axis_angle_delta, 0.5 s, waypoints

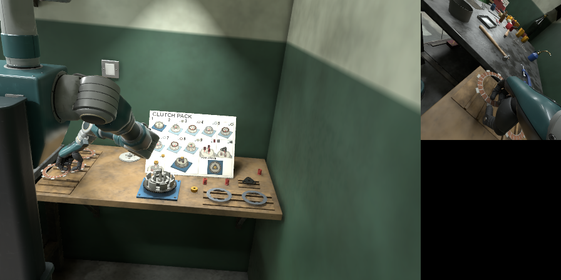R 504 108 58, 1 -1 -100, -15 99 -1, 6, tips 18 31 106, 19 61 108, 6 44 68, -10 42 60, -22 40 54. Base. Camera -722 -429 757, 92 -3 -38, 0 -100 9

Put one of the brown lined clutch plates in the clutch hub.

position: 0.0 0.0 0.6; rotation: -0.02 0.99 0.10 0.1; gripper: 0.0; thumb: 0.0 0.8 -0.4; index: 0.1 -1.0 -0.5; middle: 0.0 0.0 -0.4; ring: -0.1 0.1 -0.3; little: 0.0 0.1 -0.2
base: 0.0 0.0 0.0
